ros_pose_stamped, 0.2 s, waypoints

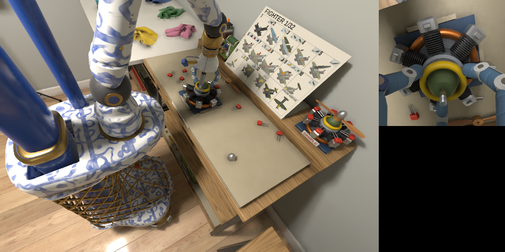R 420 39 944, 0 0 -100, 71 71 0, 61, tips 0 -36 146, 34 20 147, -34 20 147. Base. Camera 37 -445 1451, 35 49 -80, 88 -47 10
pose: {position: {x: 0.4198, y: 0.0389, z: 0.9443}, orientation: {x: -0.382, y: -0.924, z: 0.002, w: 0.001}}
gripper: {position: 0.0607}
thumb: {thumb_x: 0.0000, thumb_y: -0.0360, thumb_z: 0.1464}
index: {index_x: 0.0339, index_y: 0.0195, index_z: 0.1466}
middle: {middle_x: -0.0344, middle_y: 0.0203, middle_z: 0.1466}
base: {forward: 0.0000, left: 0.0000, turn_left: 0.000}

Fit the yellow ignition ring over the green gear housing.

pose: {position: {x: 0.4199, y: 0.0389, z: 0.9351}, orientation: {x: -0.382, y: -0.924, z: 0.002, w: 0.000}}
gripper: {position: 0.0604}
thumb: {thumb_x: 0.0000, thumb_y: -0.0370, thumb_z: 0.1464}
index: {index_x: 0.0349, index_y: 0.0195, index_z: 0.1466}
middle: {middle_x: -0.0354, middle_y: 0.0203, middle_z: 0.1466}
base: {forward: 0.0000, left: 0.0001, turn_left: 0.000}
